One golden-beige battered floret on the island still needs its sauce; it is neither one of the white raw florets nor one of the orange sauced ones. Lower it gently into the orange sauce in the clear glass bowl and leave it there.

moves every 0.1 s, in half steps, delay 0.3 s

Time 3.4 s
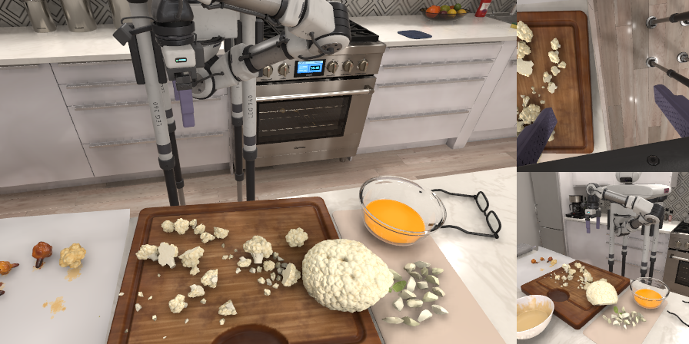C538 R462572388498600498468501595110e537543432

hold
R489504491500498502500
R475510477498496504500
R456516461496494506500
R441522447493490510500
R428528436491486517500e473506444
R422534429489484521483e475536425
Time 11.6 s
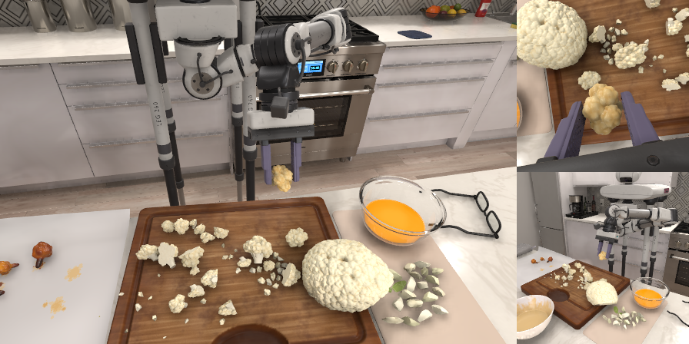C538 R512593360507592463402499479041e545550463

R615502519500466498500
R615506517500472498500
R613510519500476500500
R609512519500482500500
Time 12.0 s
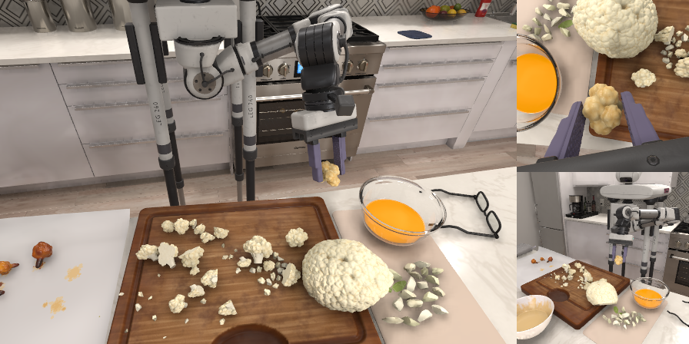C538 R535593364517593467412500453041e545550471

R601516516500488500500
R585524511500494498500
R567528508
R544530505
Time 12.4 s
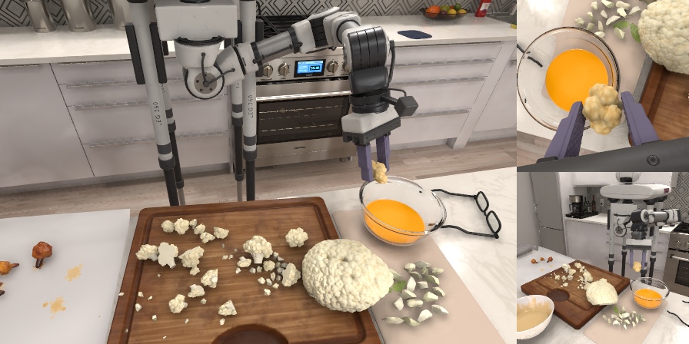C538 R559596368522593470420499440041e545552475

R526530502
R510518499
hold
R498500500
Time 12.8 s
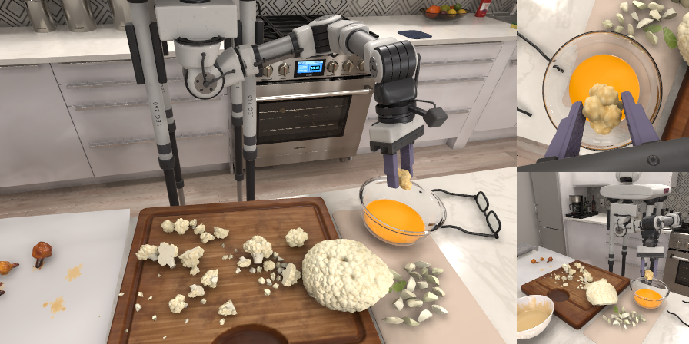C538 R572602369523593471421500438041e546557476

hold
R500504500
R502518498
R506532494
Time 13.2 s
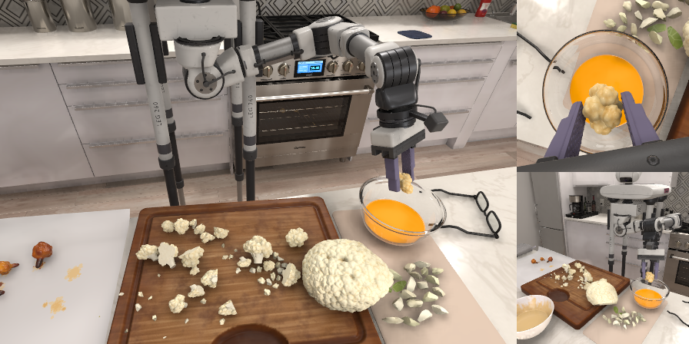C538 R572603369523593470421500438041e547558476

R508542492
R506544494
R506544494
R506540494500498500500
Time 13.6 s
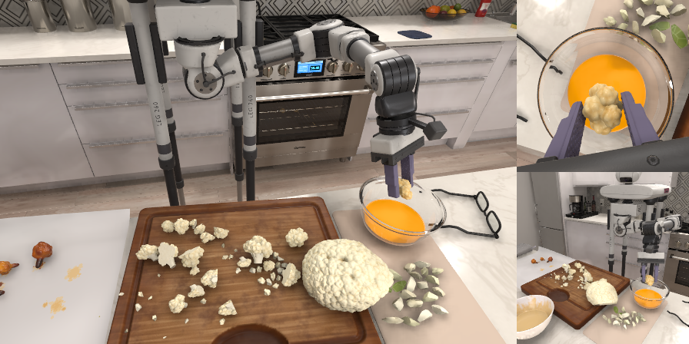C538 R573608368523593471421500438041e547560476

R506538494
R504534496
R502532498e504524500
R504528496
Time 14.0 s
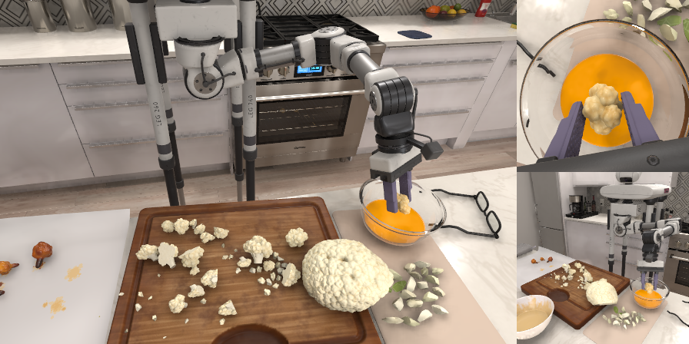C538 R574617367523593471422500438041e548564475

R504526496
R502522498
R502518500
R502516498
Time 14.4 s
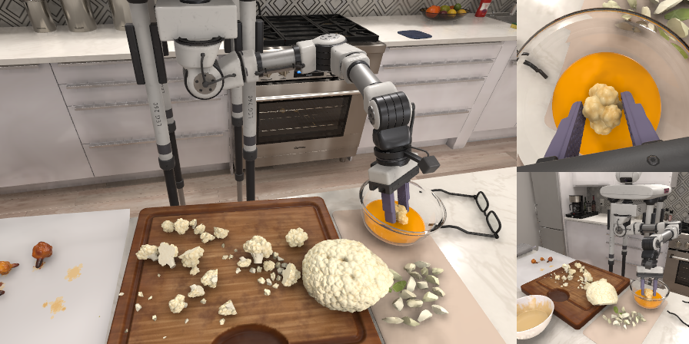C538 R575624366523593471422500438041e549569474

R502512498
R500510498
R500506500
hold
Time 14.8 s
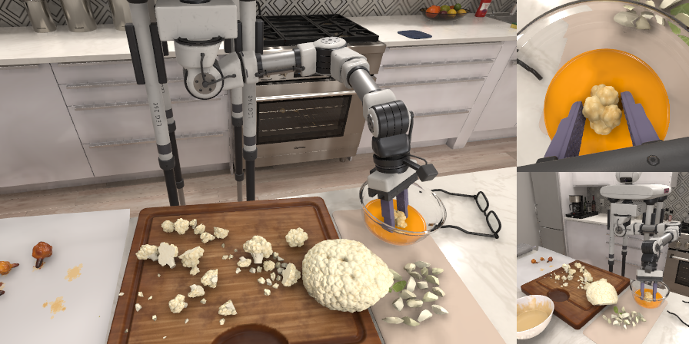C538 R575628366523593471422500438041e550571473

hold
R500500500500500500518
hold
hold
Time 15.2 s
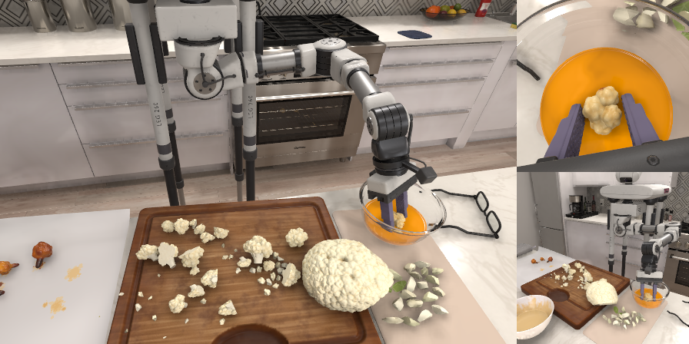C538 R575629366523593471422500438041e550571473

hold
hold
hold
R500496500
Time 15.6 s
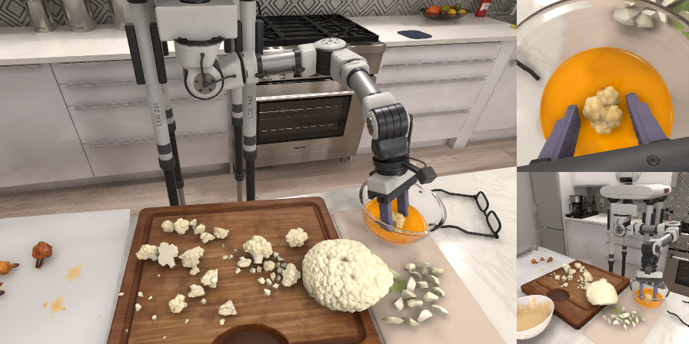C538 R575629366523593471422500438057e550571473

R498482502
R496462506
R492442508
R489426513500500500540
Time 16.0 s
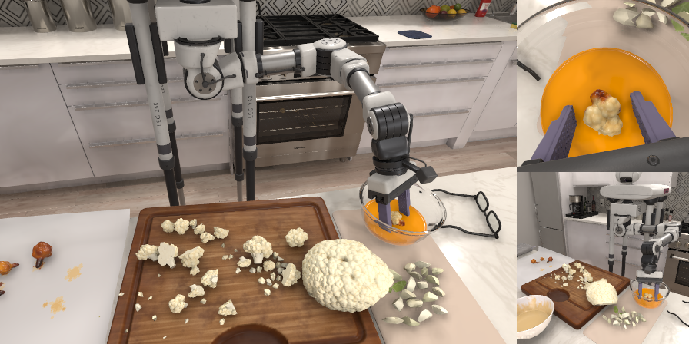C538 R575628366523593471422500438059e550571473

R487412517498500500540
R483404521498500498540
R481408523498502498540
R479420523498502498540
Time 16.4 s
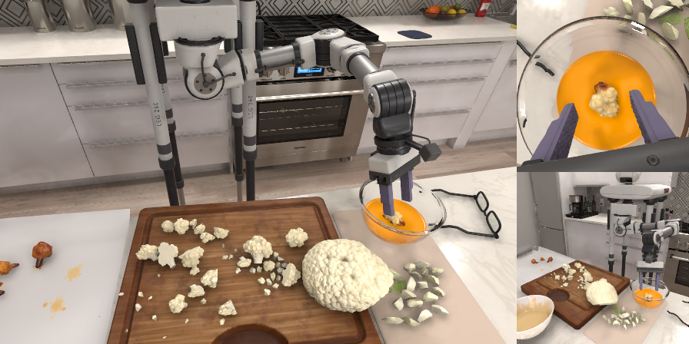C538 R573615368524593471422500438059e549565475

R483440519498500500530
R487458515
R492478508500500500500
hold
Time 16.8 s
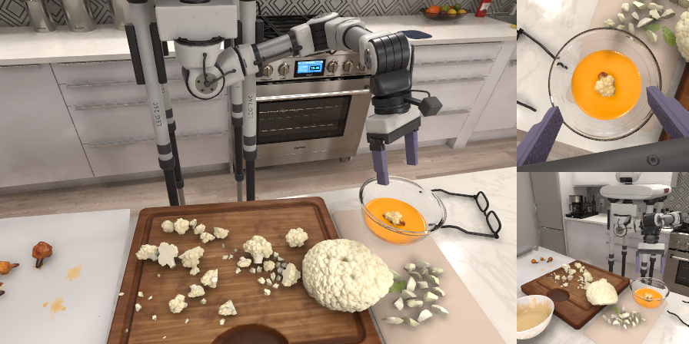C538 R570596373525592468421500438099e545556480

hold
hold
hold
hold
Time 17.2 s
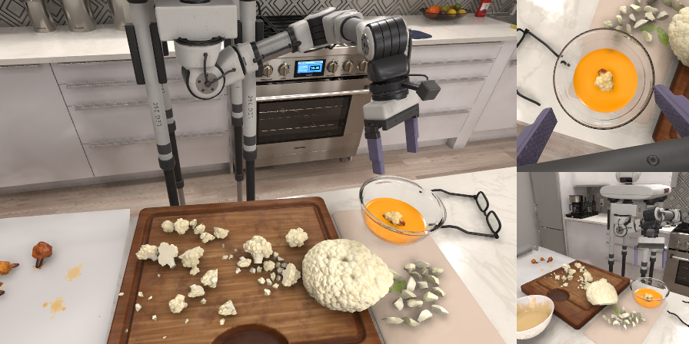C538 R568592374525591468421500438110e544554482

hold
hold
hold
hold
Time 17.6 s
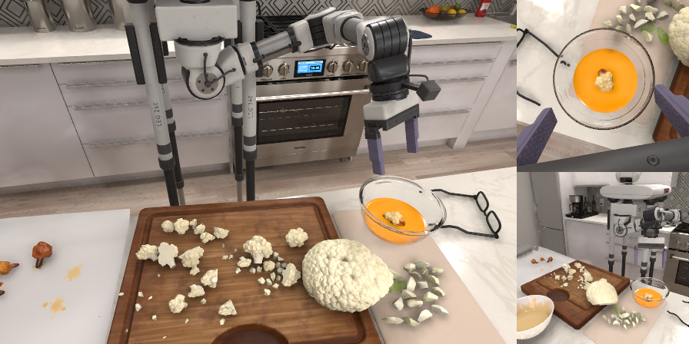C538 R568592374525591468421500438110e544554482

hold
hold
hold
hold
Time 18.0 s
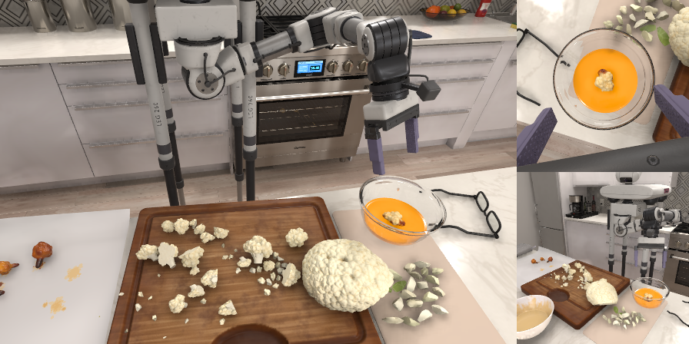C538 R568592374525591468421500438110e544554482

hold
hold
hold
hold
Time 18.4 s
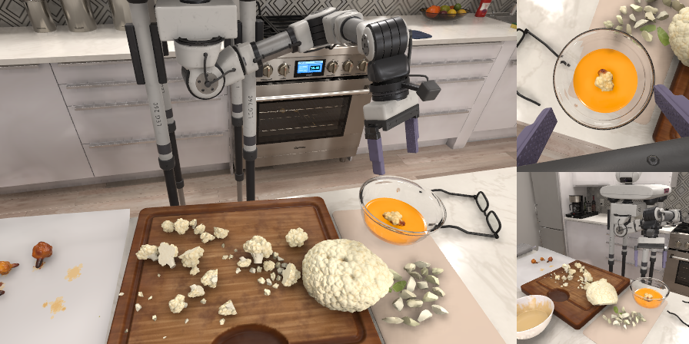C538 R568592374525591468421500438110e544554482

hold
hold
hold
hold
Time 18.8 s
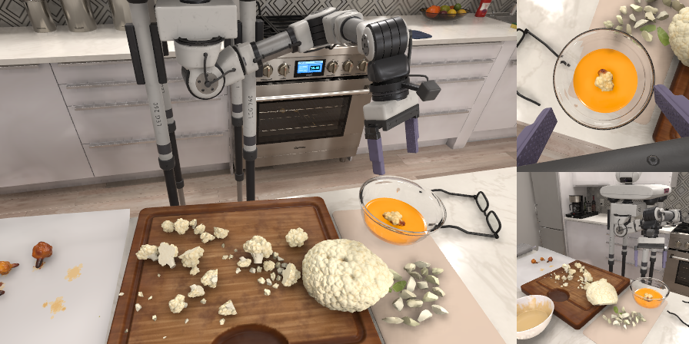C538 R568592374525591468421500438110e544554482

done
